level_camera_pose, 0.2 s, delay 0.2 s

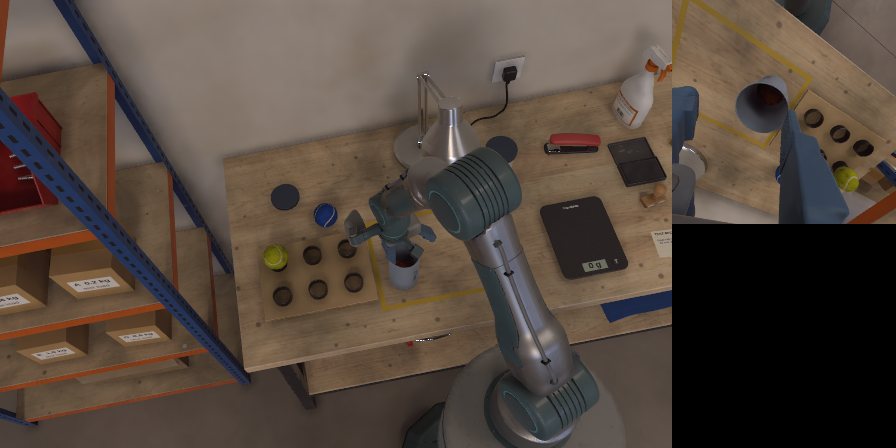R 18 1351 611, 0 100 0, -91 0 -42, 90. Camera 1531, -8 89 46, 100 9 0
R505838403500600500409500458090

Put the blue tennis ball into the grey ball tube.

R489836415502600497410500457090
